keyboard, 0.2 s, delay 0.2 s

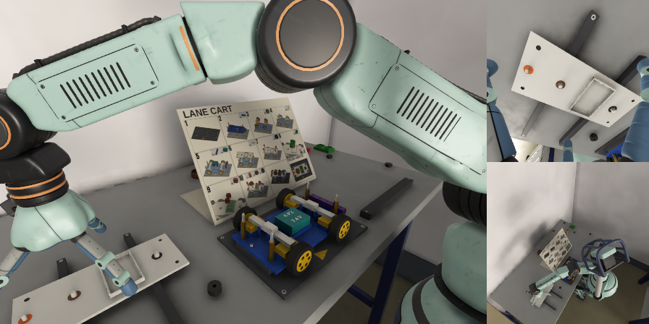R -262 308 287, 5 100 3, 76 -6 65, 142, tips 0 -105 130, 92 53 132, -91 53 132. Base. Camera 360, 0 37 93, 100 0 0

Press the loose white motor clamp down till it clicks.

> d19 r22 w14 thumb 0 10 8 index -9 -5 7 middle 9 -5 7
